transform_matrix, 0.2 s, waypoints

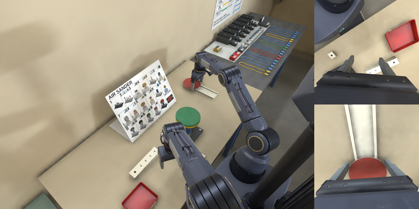R 578 -517 27, 0 0 -100, 1 100 0, 108. L 325 132 149, 0 0 -100, 57 82 0, 75. Base. Camera 89 508 969, 44 -54 -72, -77 -63 -1
right matrix: -1.000 0.014 -0.002 0.578 0.014 1.000 0.003 -0.517 0.002 0.003 -1.000 0.027; gripper: 0.108
left matrix: -0.824 0.567 -0.002 0.325 0.567 0.824 -0.001 0.132 0.001 -0.002 -1.000 0.149; gripper: 0.075
base: 0.000 0.000 0.000

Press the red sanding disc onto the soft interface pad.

right matrix: -1.000 0.014 0.000 0.576 0.014 1.000 0.002 -0.514 0.000 0.002 -1.000 0.061; gripper: 0.099
left matrix: -0.824 0.567 -0.002 0.325 0.567 0.824 -0.002 0.132 0.000 -0.002 -1.000 0.149
